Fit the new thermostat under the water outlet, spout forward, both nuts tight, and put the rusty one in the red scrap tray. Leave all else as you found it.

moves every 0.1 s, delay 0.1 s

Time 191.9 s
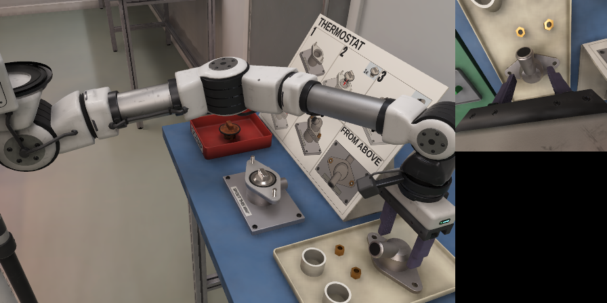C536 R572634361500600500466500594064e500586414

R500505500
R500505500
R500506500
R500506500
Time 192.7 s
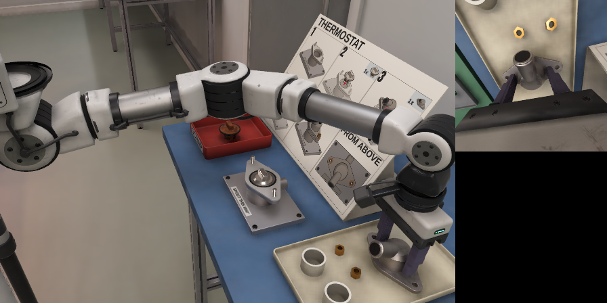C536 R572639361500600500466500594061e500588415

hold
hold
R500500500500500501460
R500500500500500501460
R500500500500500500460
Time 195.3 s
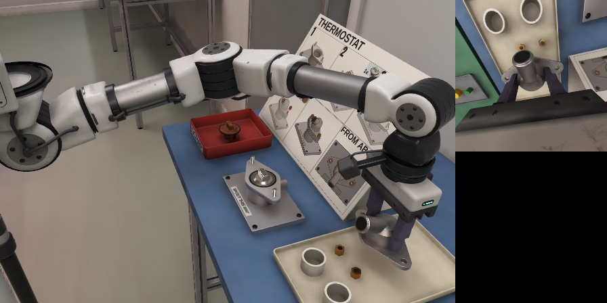C536 R563624362500600500466500594052e497581420

R479490507
R478490509
R477490512
R476490514
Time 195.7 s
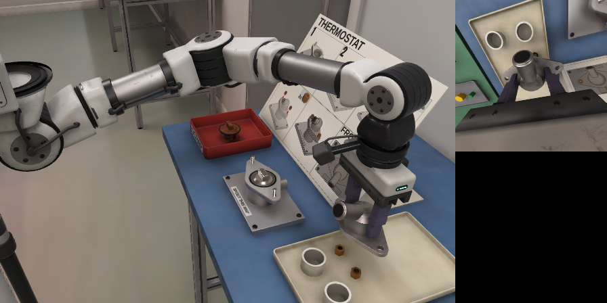C536 R552620365500600500466500594052e492578431

R475491515
R475492516
R476493517
R478495518
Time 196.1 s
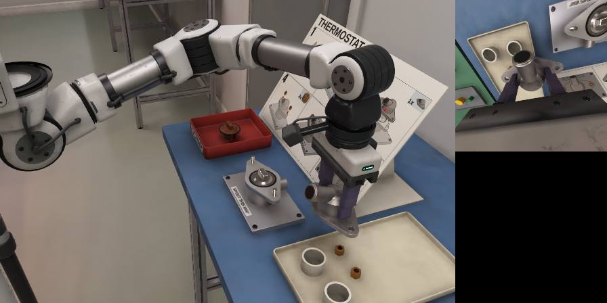C536 R543617371500600500466500594052e487576438

R479496519
R480497520
R481498520
R481499521e481495520
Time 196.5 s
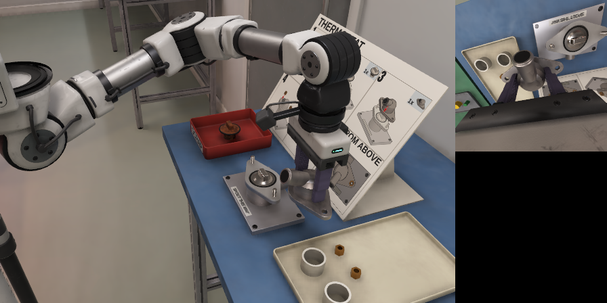C536 R534615379500600500466500594052e481576448

R482500522e477488520
R482499522e477490519
R483499521
R485500520
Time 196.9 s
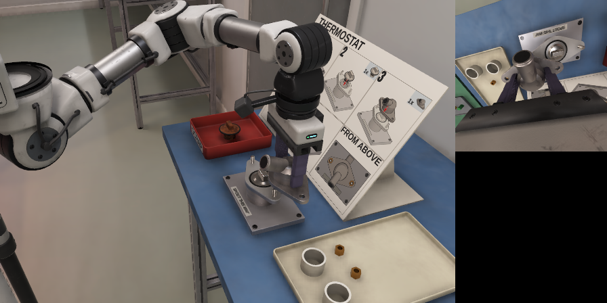C536 R526615388500600500466500594052e471573456

R487500518
R488499516
R490499515
R492500513
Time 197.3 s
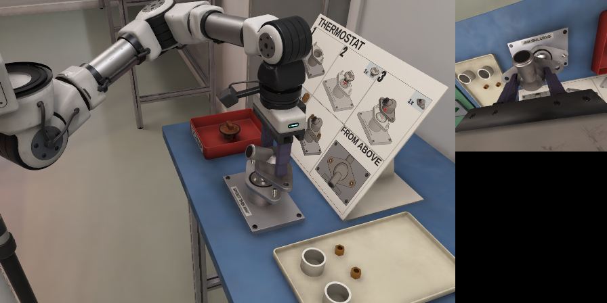C536 R521615396500600500466500594052e464574463

R493503510
R494506508
R496509507
R497510506
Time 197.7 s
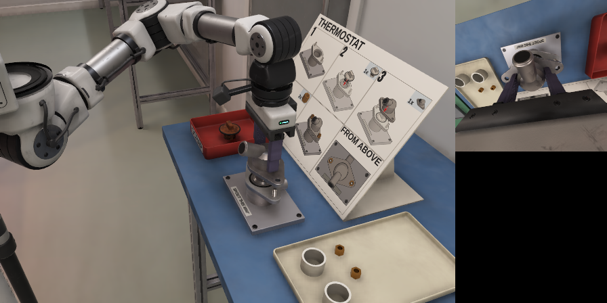C536 R518617400500600500466500594052e460575466

R498507503
hold
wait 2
R501500500
R501502500
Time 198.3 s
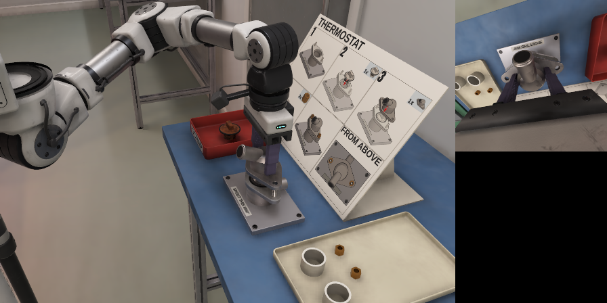C536 R517620401499600500466500594052e458577468

R500503500
R500502500
R500501500
R500501500
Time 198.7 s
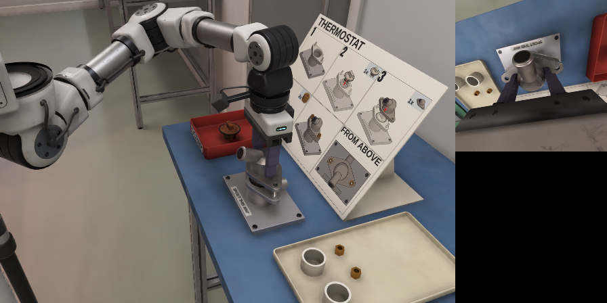C536 R518621401499600500466500594052e459577468

R500501500
R500501500
hold
R500501500
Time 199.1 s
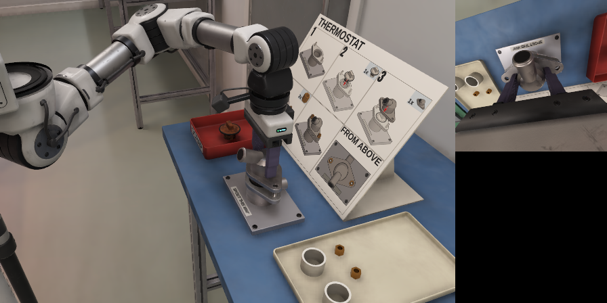C536 R518622401499600500466500594052e459578468

R500501500
R500501500
R500501500
R500502500
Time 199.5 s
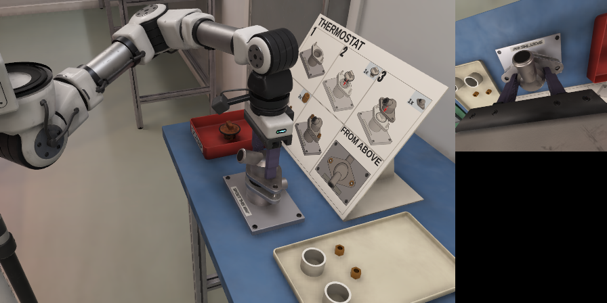C536 R518622401499600500466500594052e459578468

hold
R500501500
R500501500
R500502500
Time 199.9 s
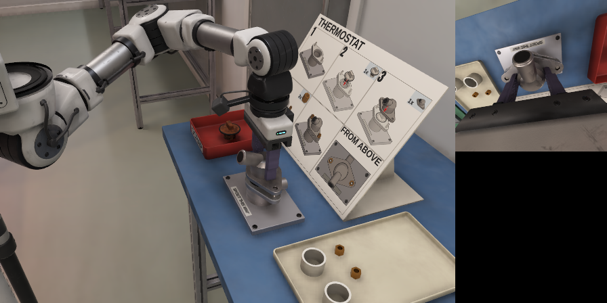C536 R518623401499600500466500594052e459578468

hold
R500501500
R500501500
R500501500
